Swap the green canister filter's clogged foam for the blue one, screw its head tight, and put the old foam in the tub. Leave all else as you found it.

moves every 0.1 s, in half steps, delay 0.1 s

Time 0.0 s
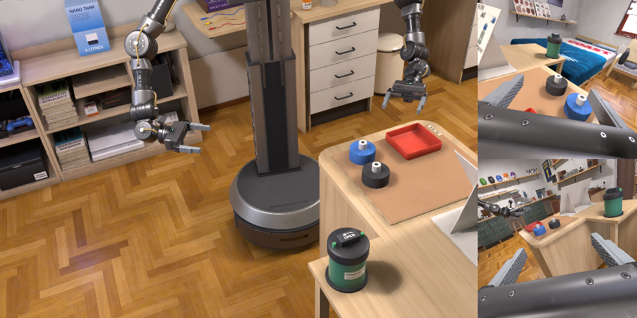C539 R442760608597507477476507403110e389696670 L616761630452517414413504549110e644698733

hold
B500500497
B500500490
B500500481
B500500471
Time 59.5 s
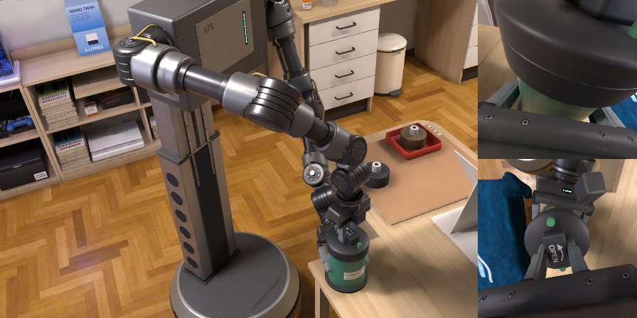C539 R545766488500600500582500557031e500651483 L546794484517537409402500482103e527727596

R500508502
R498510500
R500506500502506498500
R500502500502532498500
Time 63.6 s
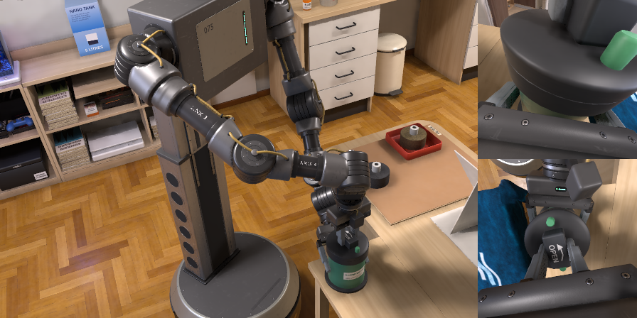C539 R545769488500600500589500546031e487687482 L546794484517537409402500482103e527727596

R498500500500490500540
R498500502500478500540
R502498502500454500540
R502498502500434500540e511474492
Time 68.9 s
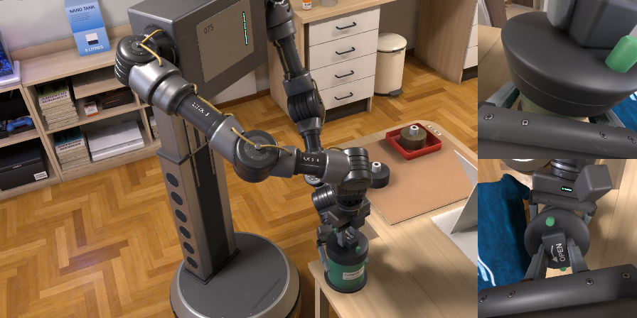C539 R545769487500600500586500551032e488684481 L546794484515537408401500484103e528727596

hold
hold
R500500502500506500522 L502498502500494500514
hold
hold
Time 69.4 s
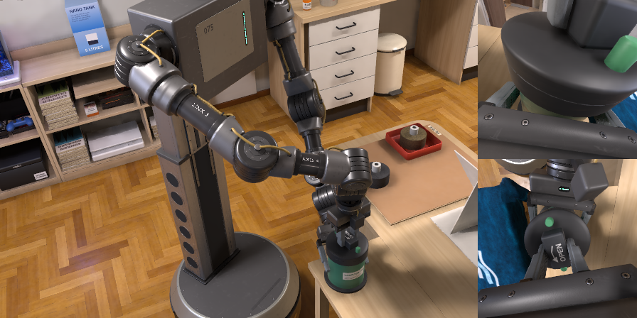C539 R545769487500600500587500549034e488684481 L546794484515537408401500484103e529727596

hold
hold
hold
R500488500500498498500 L499498508
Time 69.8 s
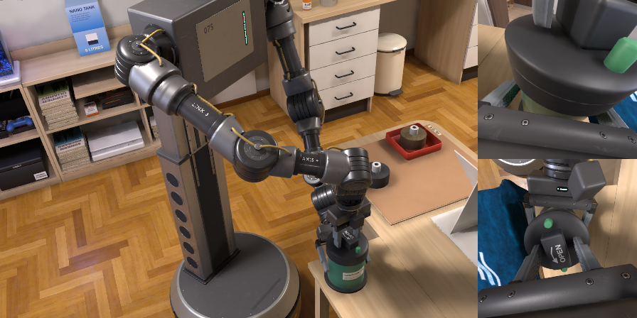C539 R545769488500600500588500547054e488684481 L546793484517537409402500482110e528728596

R500468500500492498500 L496490527
R498450498497484496500e493466469 L491480548
R491438497493474491500e482454448 L487472563500500500500
R485440492486466486500e469456438 L486468571506500501500
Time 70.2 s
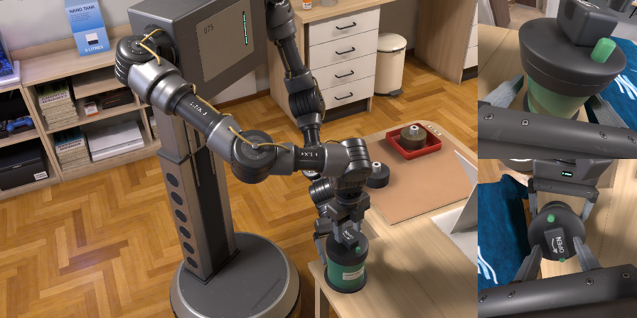C539 R545762487503600498584499554054e487681477 L545790491517538409402500482110e530730605

R478454489483462480500e460460435 L485464573517500504500
R476464489483462478500e454460438 L484460567527500506500
R474470490482464476500e451468445 L487460561533500507500
R476470491482464476500e446484451 L491464550531502505500
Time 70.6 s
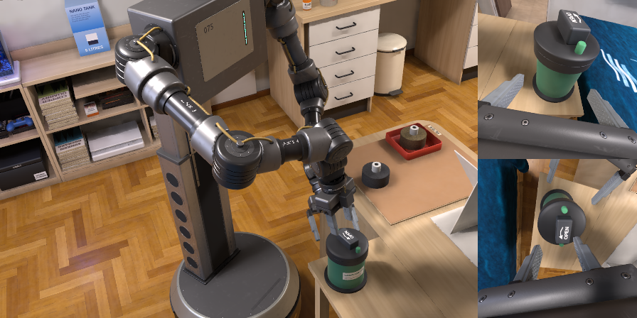C539 R540752485520597488565496576054e478672464 L541782507516552416402500481110e536731625

R476470491482464476500e443494458 L495474535523502505500
R478468491482464476500 L497484521514500502500
R478472491483468478500e438508467 L499494508506500501500
R483478492485474482500e446512476
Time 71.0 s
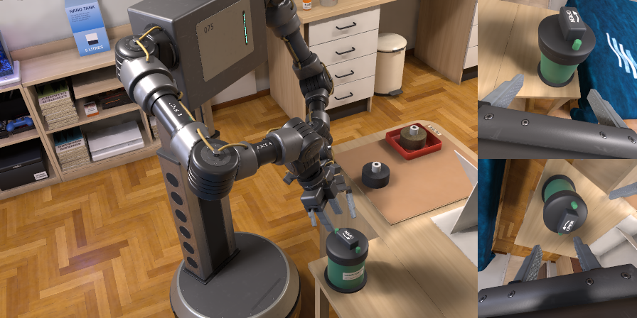C539 R535745483540590483542499591054e466669454 L540777514514564424402500482110e541729631

R489484496490482487500
R494490499495488493500
R498496500
hold
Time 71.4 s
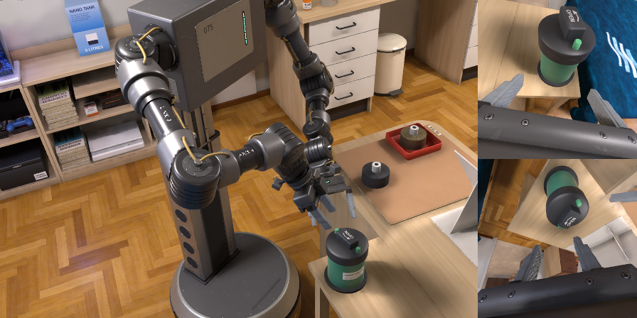C539 R532742483550585483530502595054e457671449 L540778514514564425402500482110e542729631

hold
hold
hold
hold
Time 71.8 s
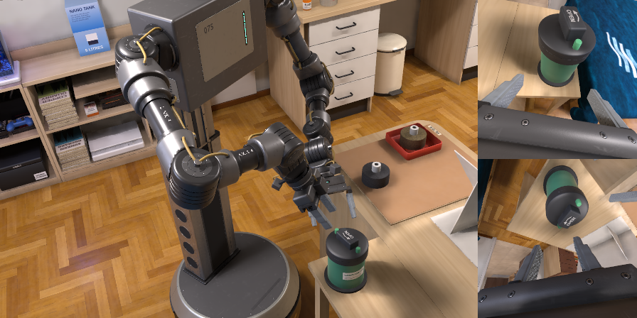C539 R533742483550585483530502595054e456671449 L540778514514564424402500482110e542729631

hold
hold
hold
hold
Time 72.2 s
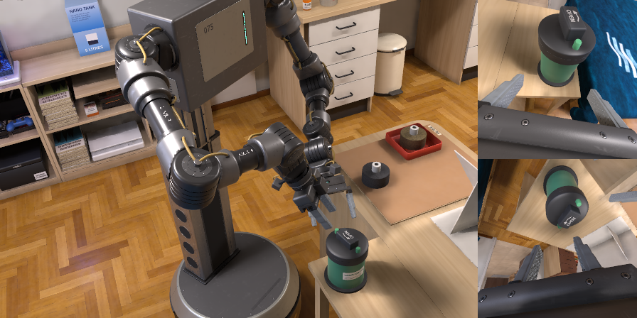C539 R533742483550585483530502595054e456671449 L540778514514564424402500482110e542729631

done
